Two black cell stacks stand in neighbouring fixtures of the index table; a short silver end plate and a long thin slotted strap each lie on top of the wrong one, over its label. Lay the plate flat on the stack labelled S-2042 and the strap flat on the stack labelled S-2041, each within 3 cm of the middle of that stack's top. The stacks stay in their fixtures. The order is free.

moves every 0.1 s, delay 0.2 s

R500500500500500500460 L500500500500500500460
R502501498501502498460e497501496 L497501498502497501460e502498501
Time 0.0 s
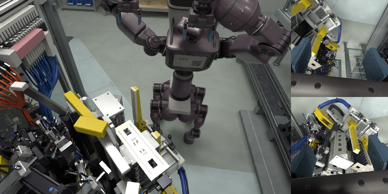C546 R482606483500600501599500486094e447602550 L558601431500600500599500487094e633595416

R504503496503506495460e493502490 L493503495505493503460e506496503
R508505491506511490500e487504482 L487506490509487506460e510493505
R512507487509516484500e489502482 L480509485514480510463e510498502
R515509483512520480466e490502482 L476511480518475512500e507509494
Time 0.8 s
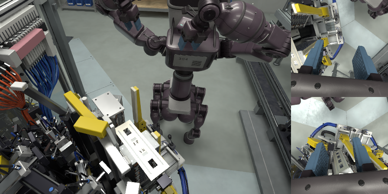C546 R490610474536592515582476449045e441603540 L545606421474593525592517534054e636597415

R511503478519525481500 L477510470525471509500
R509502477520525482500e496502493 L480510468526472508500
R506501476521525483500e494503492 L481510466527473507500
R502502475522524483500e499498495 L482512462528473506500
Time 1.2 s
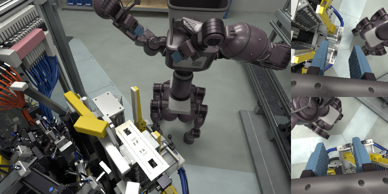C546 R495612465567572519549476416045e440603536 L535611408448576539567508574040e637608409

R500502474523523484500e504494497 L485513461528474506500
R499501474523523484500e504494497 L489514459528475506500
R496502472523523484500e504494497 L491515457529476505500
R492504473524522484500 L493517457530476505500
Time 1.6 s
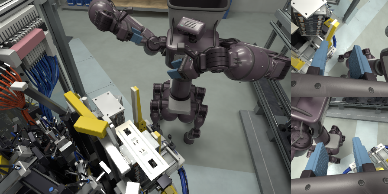C546 R496613456585551513517497402045e439603533 L529615394428556541538482591040e638618405

R490505473525522485500 L496519456530477506500
R488507472525521485500 L499522453531477506500
R485508471525521484500 L501524452531478506500
R482510472525520483500 L503526452531479506500
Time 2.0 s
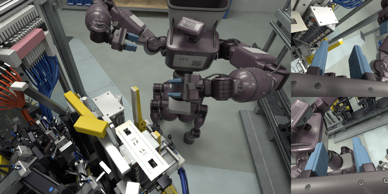C546 R492614442597525494484537409045e440601532 L526623373409529530507439579040e640629401

R480511473525520483500 L507527453531480507500
R478514474526520483500e503494495 L510530454530481507500
R476516475526519483500e504493495 L512533455529481507500
R474518477525519482500 L511535458527483507500
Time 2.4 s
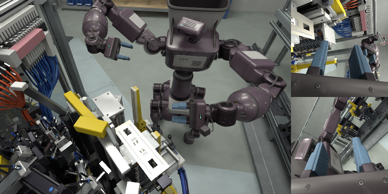C546 R484619430595507471475573437045e441600529 L528635352401511510495410543040e642641399

R471521478525519482500 L507538461525484507500
R472521479524518483500 L498539470518488505500
R474519481521516485500 L490539483509494502500
R480515486516513488500 L486533493503498501500
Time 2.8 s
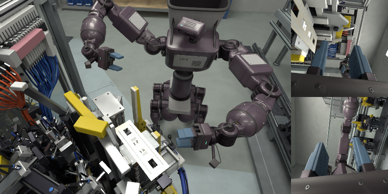C546 R473627420584500446485596476045e441598527 L532651335401501487499400505040e643654399

R486511491511509491500 L488523497
R492506495507505495500 L493512499
hold
L499501500
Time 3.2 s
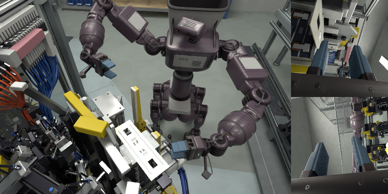C546 R465633415574500433498600498045e441598525 L528663331401500484500400499040e636663399

L500501500
hold
L500504500
L500510500
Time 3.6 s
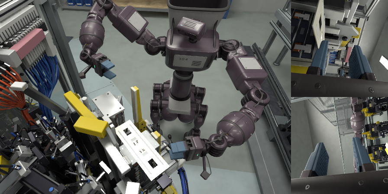C546 R465634414573501432500600501045e441598525 L527664332401500484500400500040e635664399

L498519501
L495526501
L489524500
L481516498
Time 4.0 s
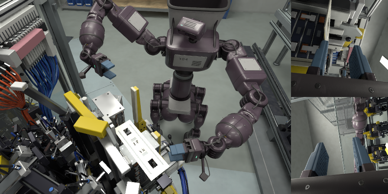C546 R465634414573501432500600501045e441598525 L527670332401500484500400500040e634667399

L476507497
L474502497
L477501496
L482500497
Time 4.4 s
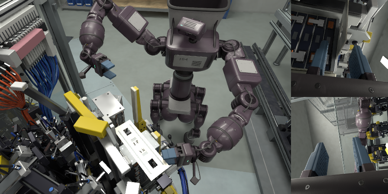C546 R465633414573501432500600500045e441598525 L518676331401500484500400500040e625671400

L489500498
hold
hold
L500499500501499500460
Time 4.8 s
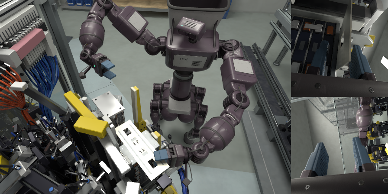C546 R465634414573501432500600500045e441598525 L512676330401500484500400500040e615670401

hold
L500500500500500500500
hold
hold
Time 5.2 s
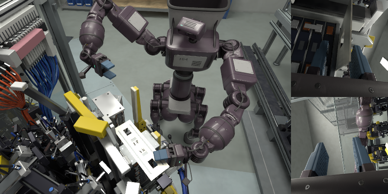C546 R465634414573501432500600500045e441598525 L511676330401500484500400499040e615670401

hold
hold
L501496501
L502489502
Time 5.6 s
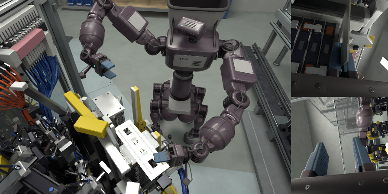C546 R465633415573501432500600500045e441598525 L512675330401500484500400499001e615670401

L504475504e512483496
L505463507e516475495
L505454511
L502454516
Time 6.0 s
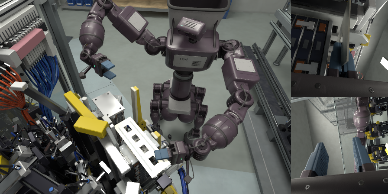C546 R465633414573501432500600500045e441598525 L513668331401500484500400500001e618667400

L497454522
L492456530
L487461537
L484467539
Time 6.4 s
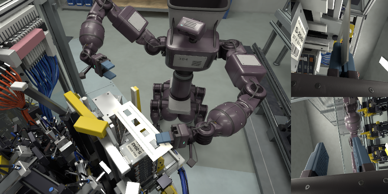C546 R465634414573501432500600500045e441598525 L513649339401500483500400499001e626654399

L480474541
L476481543
L473489542
L474495537
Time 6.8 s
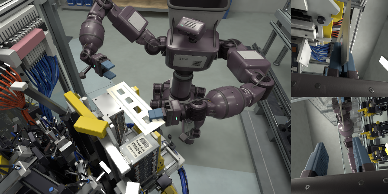C546 R465634414573501432500600500045e441598525 L505635356401500483500400499001e630641399

L477499531
L480500526
L484500522
L488500517
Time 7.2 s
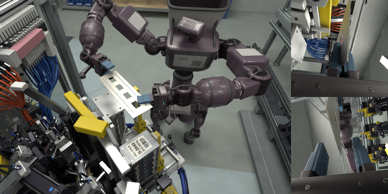C546 R465634414573501432500600501045e441598525 L494634371401500483500400500001e624635400

L493499510
L497500504
L499500501
hold
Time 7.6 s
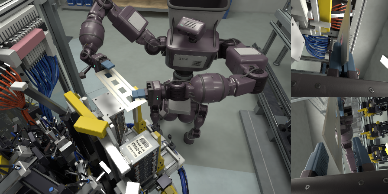C546 R465634414573501432500600500045e441598525 L490633377401500483500400500001e620633401

R500500500500500500460
R500500500500500500460
R500500500500500500460
R500500500500500500461
hold
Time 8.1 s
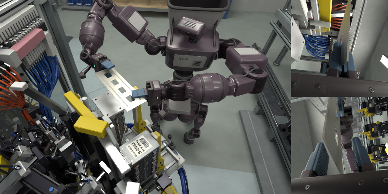C546 R465634414573501432500600500038e441598525 L490633377401500484500400500001e620633401

hold
hold
hold
L500500500500500500540
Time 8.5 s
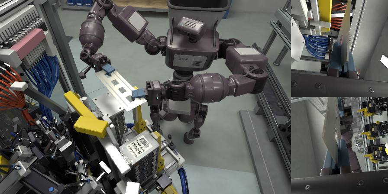C546 R465634414573501432500600501001e441598525 L490633377401500484500400500001e620633401

R500500500 L500500500500500500540
L500500500500500500540
L500500500501500500540
L500500500501500500535
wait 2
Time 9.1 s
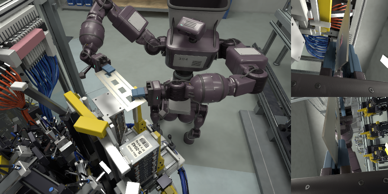C546 R465634414573501432500600501001e441598525 L490633377401500484500400500015e620633401

hold
L502500501
L508500502
L515500502
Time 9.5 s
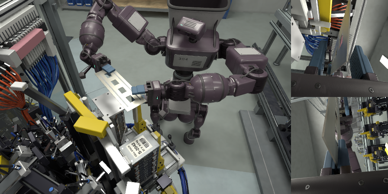C546 R465634414573501432499600501001e441598525 L490633377401500484500400499043e620633401

L526500503
L532503505
L531513508499498500500
L521525511500496500500
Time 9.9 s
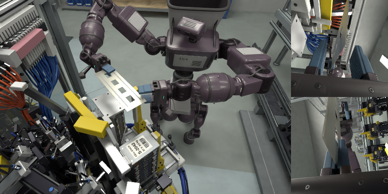C546 R465634414573501432499600501001e441598525 L498634378401500483500400499043e627633400

L503535512500494500500
L485539512500492500500
L470533514500491500500
L462523514500491500500
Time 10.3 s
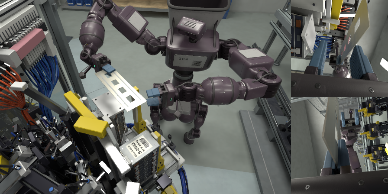C546 R465634414573501432499600501001e441598525 L504645383403500476500400500043e636638399

L461515512500492500500
L466512510500494500500
L476508507500496500500
L485504504500497500500
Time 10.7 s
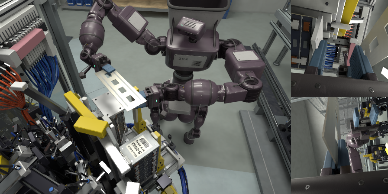C546 R465634414573501432499600501001e441598525 L488655388406500465501400500043e620645399

L494501502
hold
L500500500
hold
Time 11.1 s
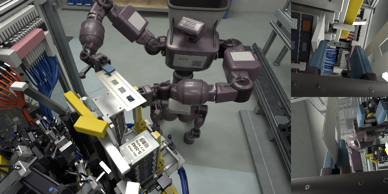C546 R465634415573501432499600501001e441598525 L483656390408499462501400500043e611647401

L500501500
L500506499
L499513498e499507500
L498521497e497514500
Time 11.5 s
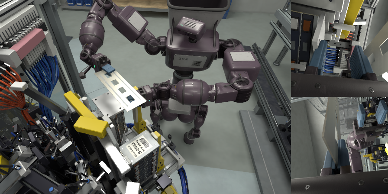C546 R465634414573501432499600501001e441598525 L483656390408500462501400500043e611647401

L496524496e496520500
L492521495e492519502
L488513494e488513504
L485506493e486507505
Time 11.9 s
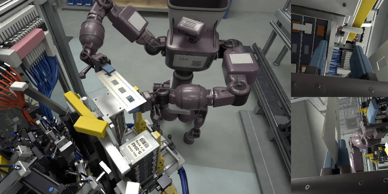C546 R465634414573501432499600501001e441598525 L481666388408500462501400500043e610653401

L484503494e485505505
L486502494
L489501495
hold
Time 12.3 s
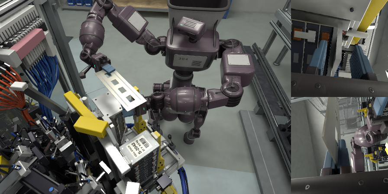C546 R465634414573501432499600501001e441598525 L475668385408499462501400500043e604657403

hold
hold
hold
L500500500501500500460
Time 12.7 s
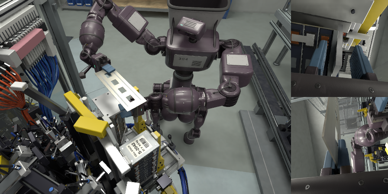C546 R465634414573501432499600501001e441598525 L473668384408499462501400500043e601658404

L500500500501500500460
L500499500500500500460
L500500500500500500465
hold
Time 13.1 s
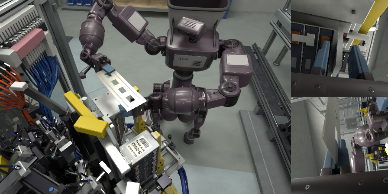C546 R465634414573501432499600501001e441598525 L473668384408500462501400499028e601657404

hold
L500498500500500500500
L502493501
L506484502
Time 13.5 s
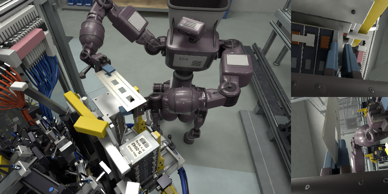C546 R465634414573501432499600501001e441598525 L473668384408500462500400500009e601657404

L511472501
L517467497
L523473483
L528484469
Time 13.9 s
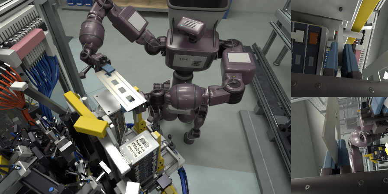C546 R465633414573501432499600501001e441598525 L476660385408500462499400500009e604651402

L530493460
L530497458
L529498459
R499500501 L530499458
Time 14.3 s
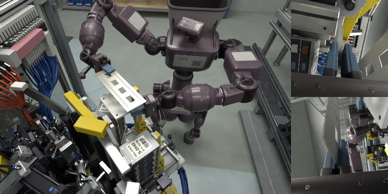C546 R465634414573501432499600501001e441598525 L487655373408501462499400500009e615646400

R495504503 L530499458
R490509506 L529500458
R483515510 L528502459
R478521512 L526506460
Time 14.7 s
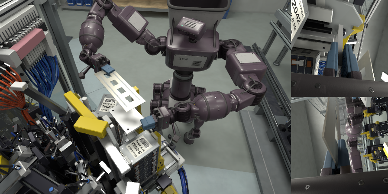C546 R463635415573501432500600501001e441598525 L501654353407501462499400500009e625650399

R477528512 L521515465501499502500
R479532510 L513524472
R483536507500500499500 L506530480
R487537503 L502528487
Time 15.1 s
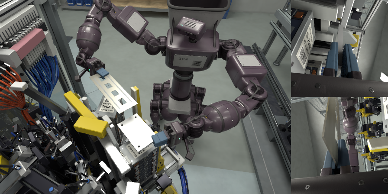C546 R454645420573501432500600501001e439600524 L511659337408501462500400499009e629657399

R491536500 L500523493
R494532499 L499515496
R497524499
R498516499 L500501500
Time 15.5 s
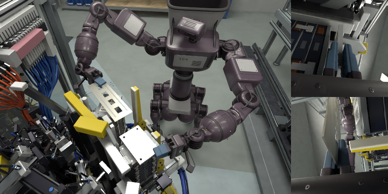C546 R449660421574500432500600501001e434607520 L512671332408501462500400499009e626669400

R500508500
hold
hold
hold
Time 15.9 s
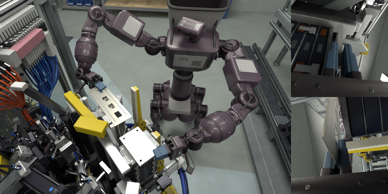C546 R448667421573500432500600501001e431611518 L512672332408500461500400499009e625670400

R500499500
hold
R500498500
hold
R500499500
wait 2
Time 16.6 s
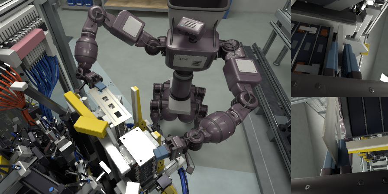C546 R448666421573501432500600501001e431611518 L512672332408501461500400499009e625670400

hold
R500501500 L500500501500501501500
R500503500 L500501501
R500504500 L500502500500500501500
R500504501 L500502500
R500503501 L500502501
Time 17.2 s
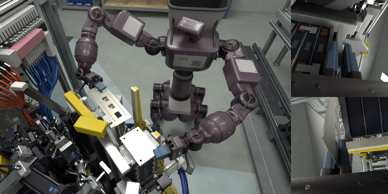C546 R448667421573500432500600501001e431612518 L512672332407500462500400500009e625671401

R501503500 L500502501
R500503500 L500502500
R500502500 L500501500
R500502501 L500500501500500501500
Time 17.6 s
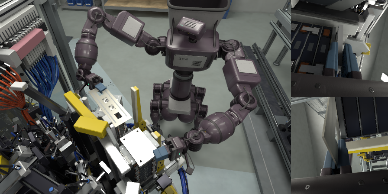C546 R448669421573500432500600501001e430613517 L512674332408500462500400500009e625672401

L500501501
R500502500 L500502500
R500500500 L500499500
hold
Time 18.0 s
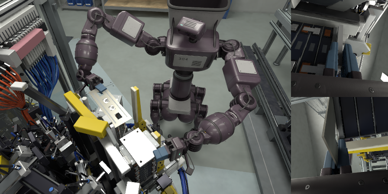C546 R448669421573500432500600501001e430613517 L512674332408500462500400500009e624673401

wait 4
L500500500
hold
hold
hold
R500500500500500500539 L500500500500500500534
hold
hold
hold
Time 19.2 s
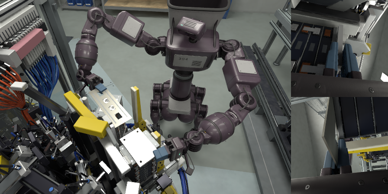C546 R448669421573500432500600501001e430613517 L512674332408500462500400500009e624673401

hold
hold
hold
hold
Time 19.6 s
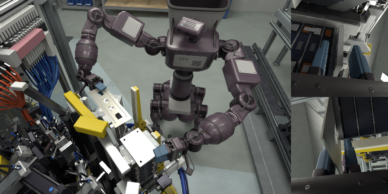C546 R448670421573500432500600501026e430613517 L512675332408500462500400500043e624673401

R499500501 L501500500
R494500505 L507500503
R488500511 L515500507
R481500518 L525500510
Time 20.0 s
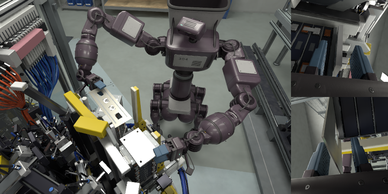C546 R448669421573500432500600501040e430613517 L512674332408500462500400500043e625673401

R476498523 L531499512
R474492524 L533492513
R475483523 L532483513
R479474520 L528473511
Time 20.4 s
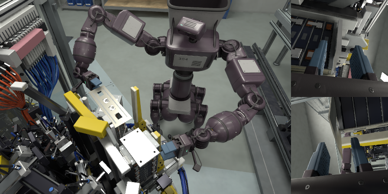C546 R442669427573500432500600501040e432610519 L520674335408500462500400500043e637673401

R483469516 L522469509
R488474511 L515473506
R493483507 L509483504
R496492503 L504492501
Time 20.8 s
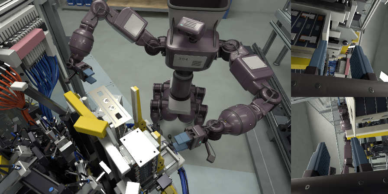C546 R432661436573500432500600501040e437603522 L533666340408500462500400500043e652663401

hold
hold
hold
hold
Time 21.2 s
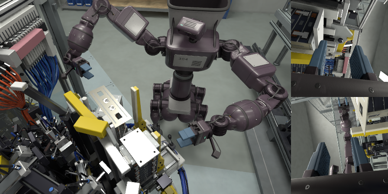C546 R429654439573500432500600501040e439601523 L536659342408500462500400500043e655659401

hold
R500501500
hold
hold
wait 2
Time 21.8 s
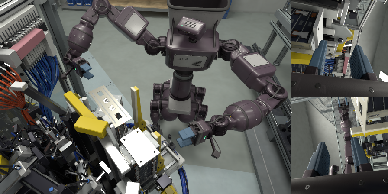C546 R429655439573500432500600501040e438601523 L536659342408500462500400500043e655659401

hold
hold
hold
hold
